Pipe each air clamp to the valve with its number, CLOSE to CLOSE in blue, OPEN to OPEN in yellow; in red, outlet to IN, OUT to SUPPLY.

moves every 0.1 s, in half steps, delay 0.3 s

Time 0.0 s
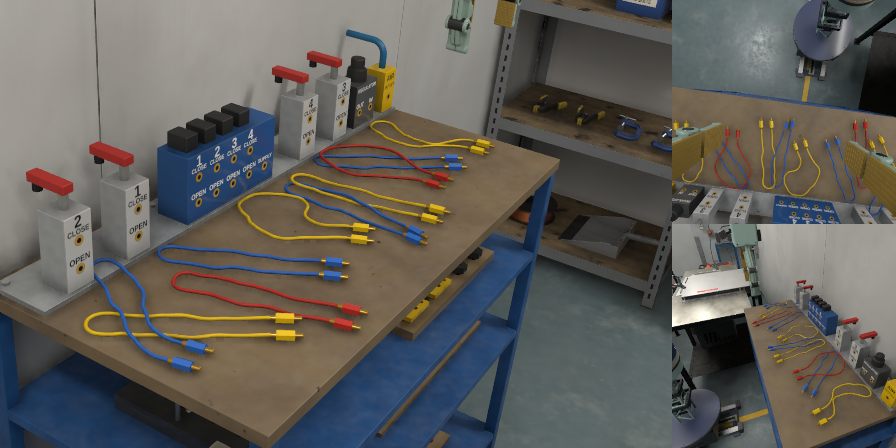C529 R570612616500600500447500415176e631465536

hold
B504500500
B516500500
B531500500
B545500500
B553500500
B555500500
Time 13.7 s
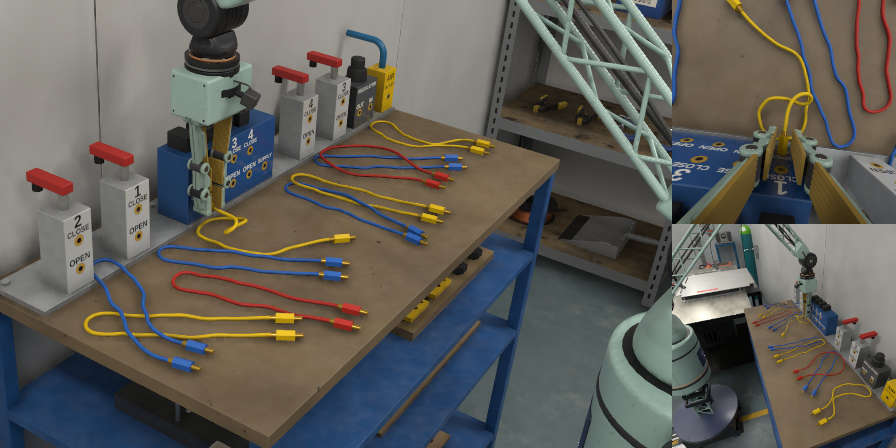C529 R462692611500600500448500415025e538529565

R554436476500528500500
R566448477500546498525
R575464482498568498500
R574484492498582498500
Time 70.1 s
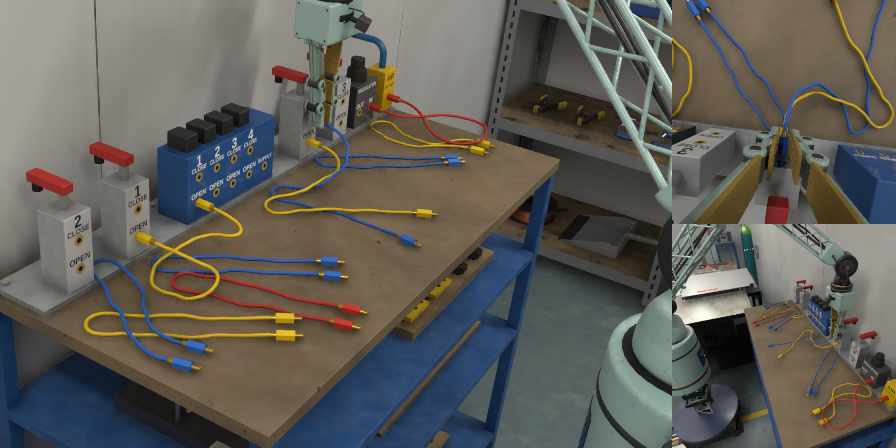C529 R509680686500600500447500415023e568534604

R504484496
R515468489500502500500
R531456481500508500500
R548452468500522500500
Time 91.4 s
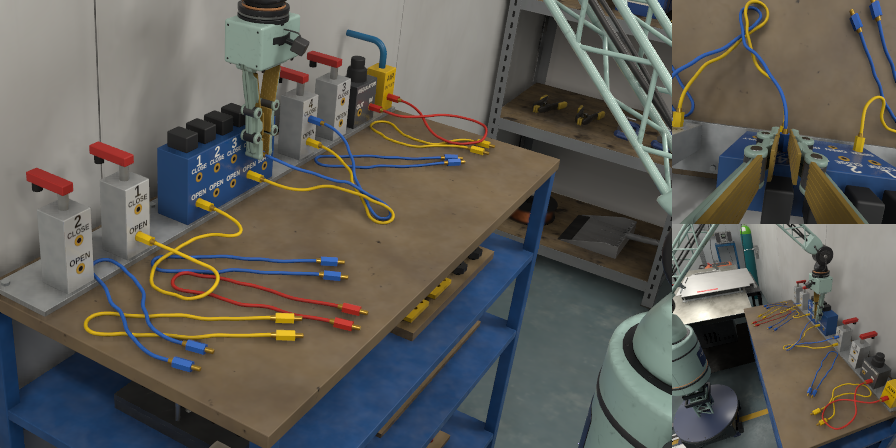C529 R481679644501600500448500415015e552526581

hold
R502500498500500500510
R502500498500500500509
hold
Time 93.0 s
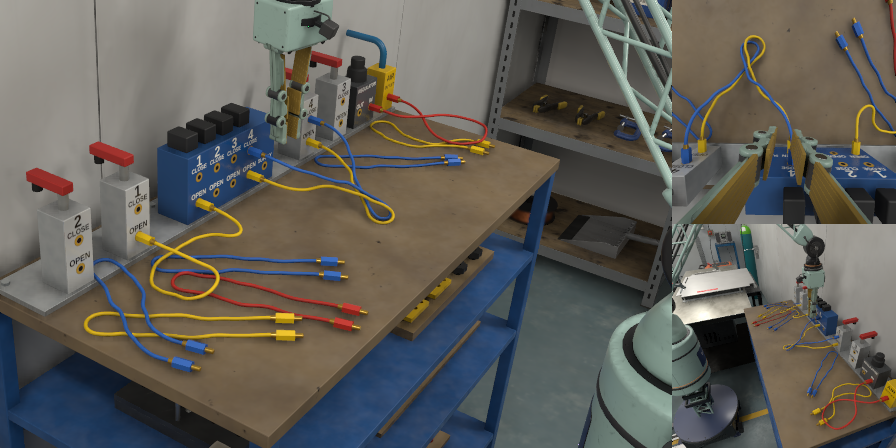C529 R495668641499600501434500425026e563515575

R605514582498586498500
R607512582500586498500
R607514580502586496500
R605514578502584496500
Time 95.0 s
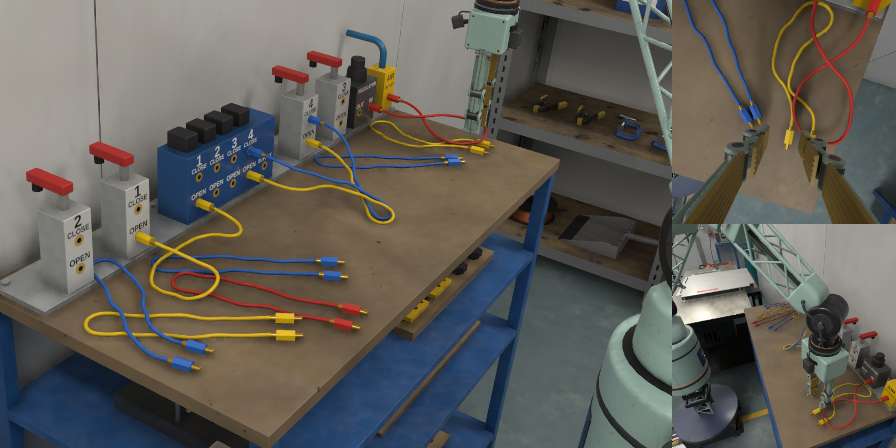C529 R594688716499600498540502592050e614533624

hold
hold
R506512496502500500471
R513522493
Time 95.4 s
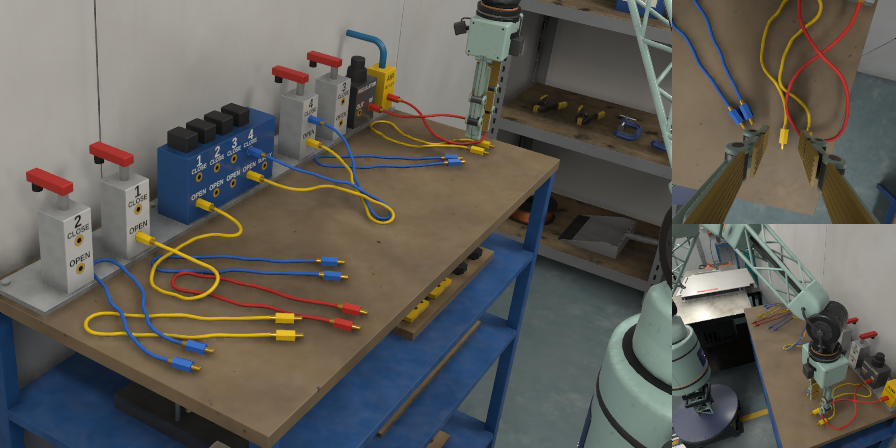C529 R596691717500600500544501590050e615535626

R519532490
R519536492500498500500
R513534493
R506530498
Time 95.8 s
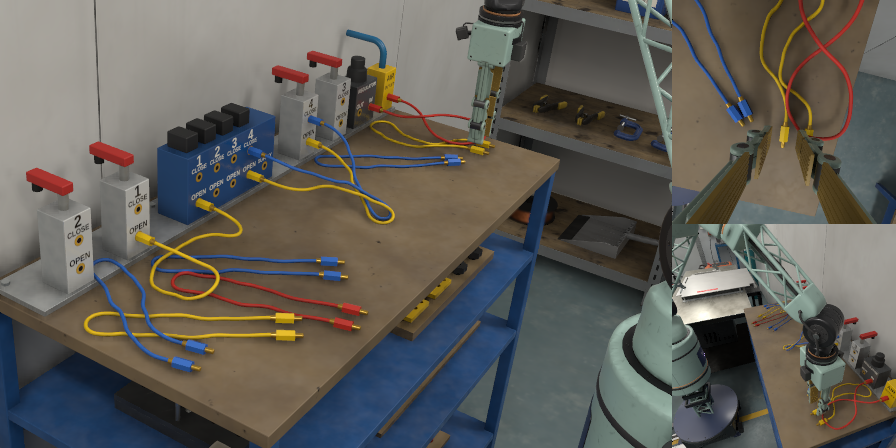C529 R597694716500600500544500590034e615535626

R498520500
R496514502500500500504
R489506507
R481502510
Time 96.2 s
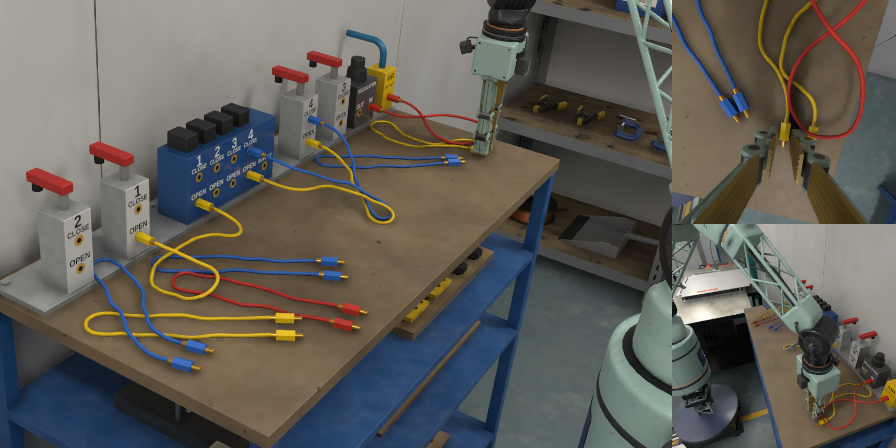C529 R600700715500600500543500590021e616537628

R477500510
R483500507
hold
R500500500
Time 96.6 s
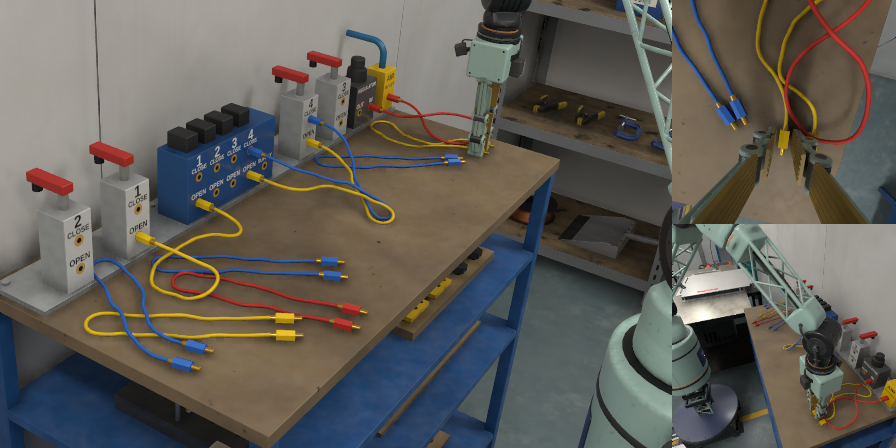C529 R597702717500600500543500590025e615539629

R504498500
hold
hold
hold
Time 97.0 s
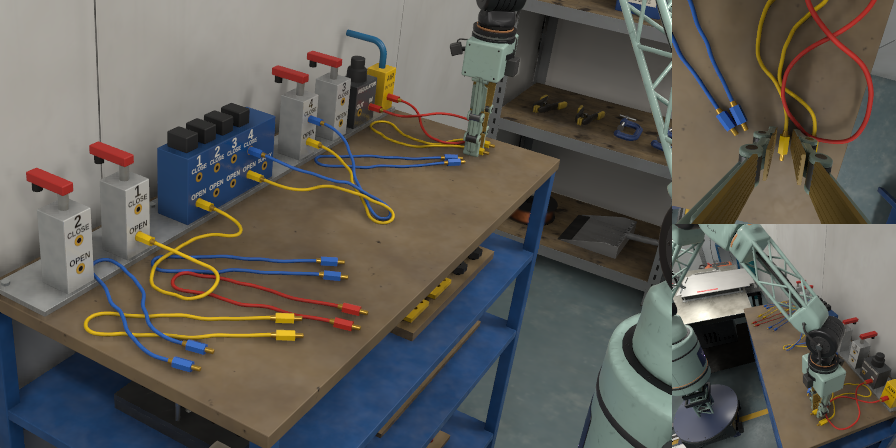C529 R595702717500600500543500590025e614540630

R498500500500500500476
R496500500
hold
hold
hold
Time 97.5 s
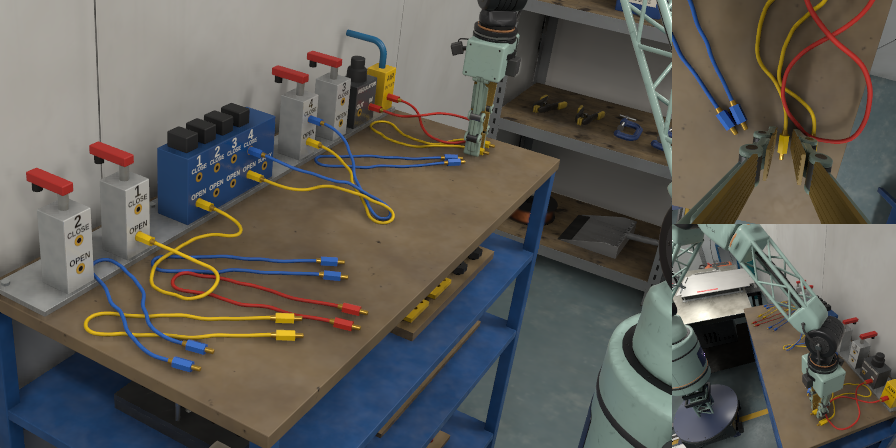C529 R595702717500600500543500590021e614540630

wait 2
R500494502500498500500
R498486500500494500500
R492470499500482500500
R484456497500468500500
R474438496500446498500
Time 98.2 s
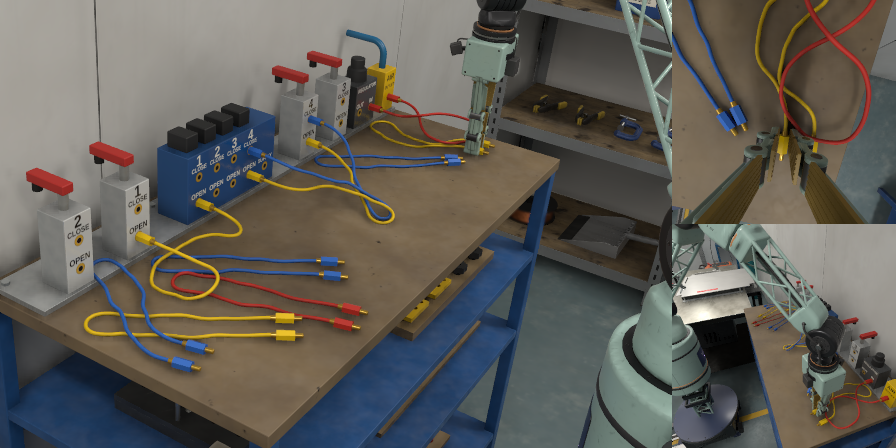C529 R595701717500600500543500591015e614540630

R463428495500426498500
R453424494498416500500
R449426492498410500500
R449432492498410500500
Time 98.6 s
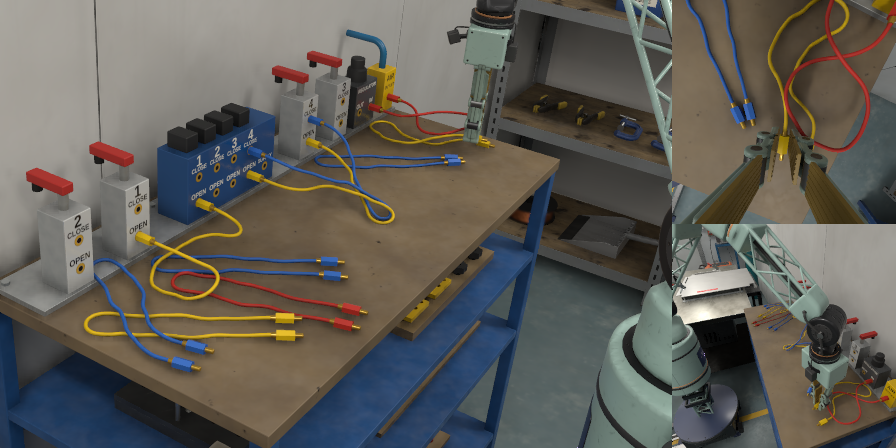C529 R592693717500600501520499598015e612535625

R447434490498408500500
R443448491498408500500
R439460491498410500500
R435476491498410500500
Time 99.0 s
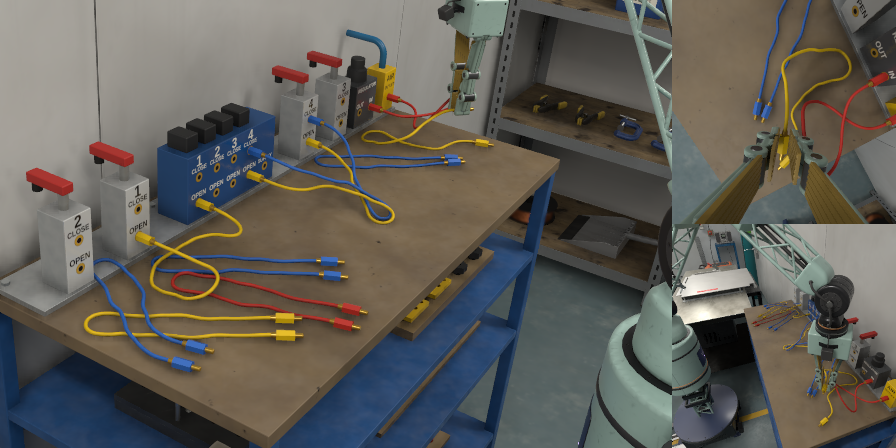C529 R582677715500600501457499590015e608529619

R433492489498408500500
R429502488498408502500
R429506490500408502500
R429506490500408502500
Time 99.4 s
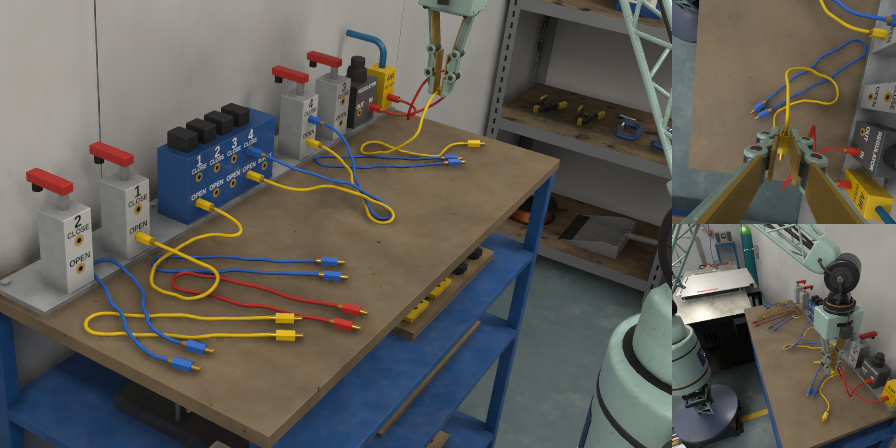C529 R570668713500600500410500544015e602526615

R429504490500408502500
R429504488500410502500
R433514489500416502500
R435524493500426502500
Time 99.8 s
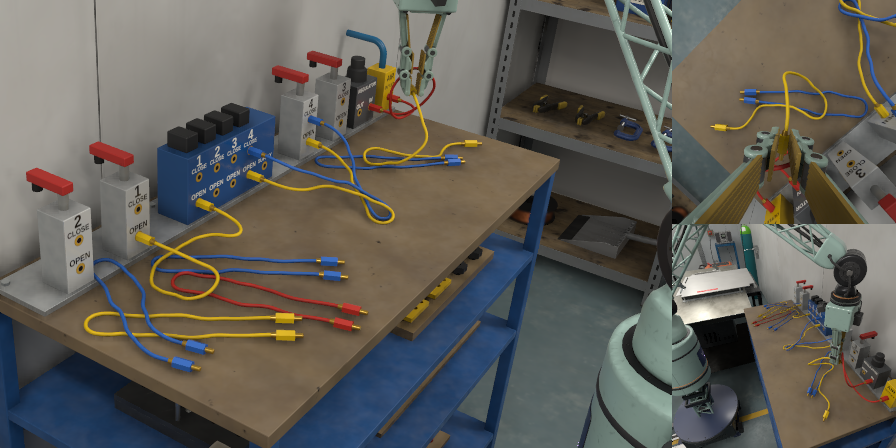C529 R555668710501600500403500477015e594529614

R446542500500444502500
R456556506500464502500
R469570511500482502500
R475574514
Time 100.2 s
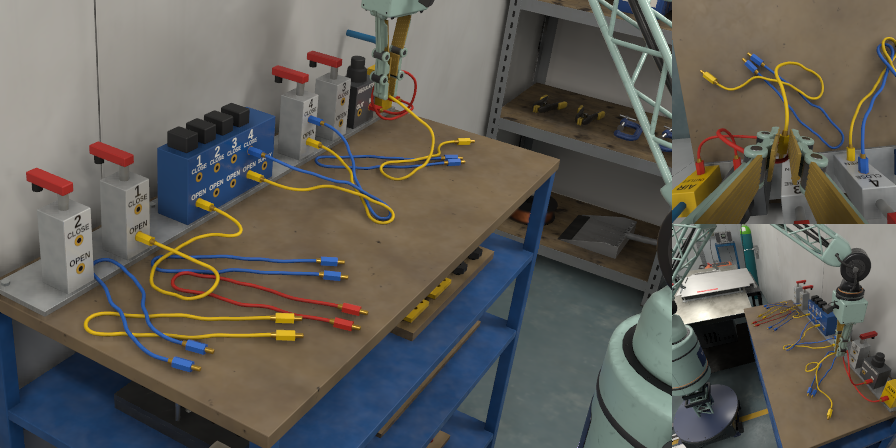C529 R541671708501600500434500425015e586533614

R481566512
R485552509
R490530505
R496516502
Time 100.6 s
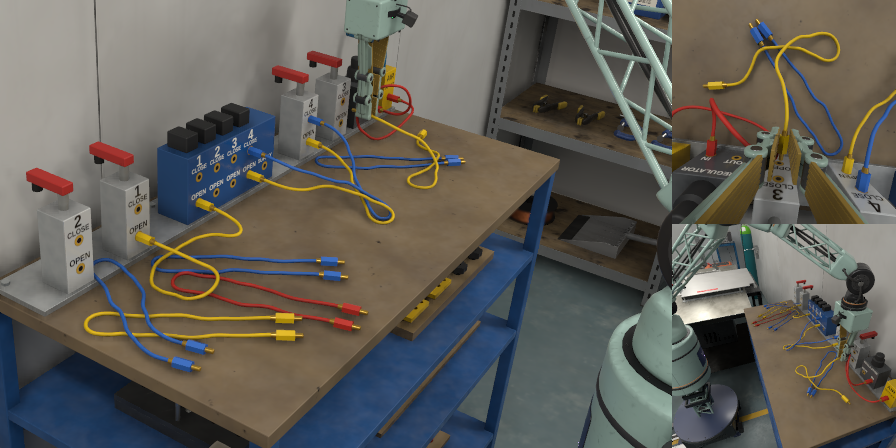C529 R533685710501600498448499415015e580542620

hold
hold
R500500500
hold
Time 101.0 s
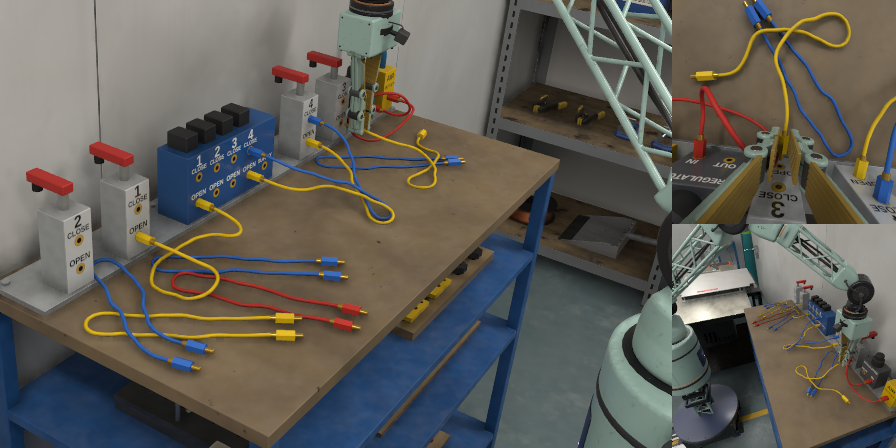C529 R531692711500600499447500415015e577547622

hold
R494500502
R489498507
R487498509
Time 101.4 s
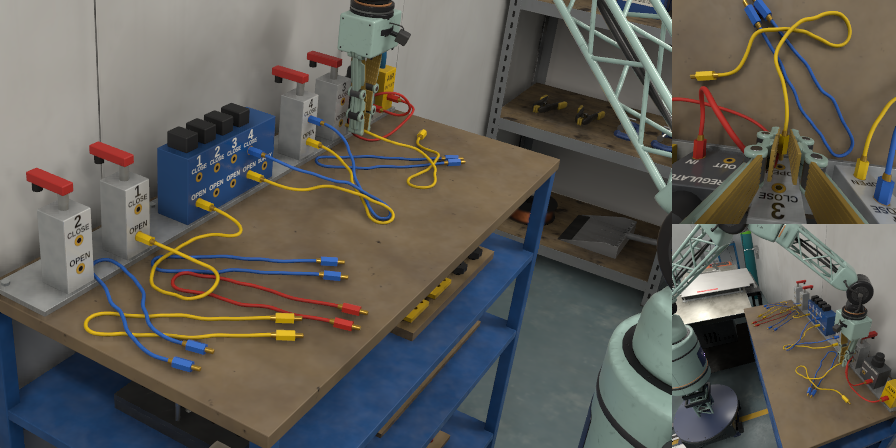C529 R531692711500600500447500415015e578547622

R487500509
R487500509
R487500509
R489502507
